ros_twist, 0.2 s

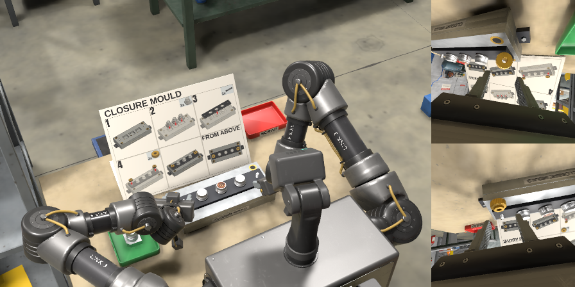R 480 -170 954, 70 4 -71, -5 100 0, 51. L 524 88 970, 72 -44 -54, 52 85 1, 53. Base. Camera -491 430 2299, 63 -29 -72, -44 -90 -3

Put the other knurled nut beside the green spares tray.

right_twist: {linear: {x: 0.000, y: 0.000, z: 0.000}, angular: {x: 0.00, y: 0.00, z: 0.00}}
right_gripper: {position: 0.051}
left_twist: {linear: {x: 0.000, y: 0.000, z: 0.000}, angular: {x: 0.00, y: 0.00, z: 0.00}}
left_gripper: {position: 0.053}
cmd_vel: {linear: {x: 0.000, y: 0.000}, angular: {z: 0.00}}
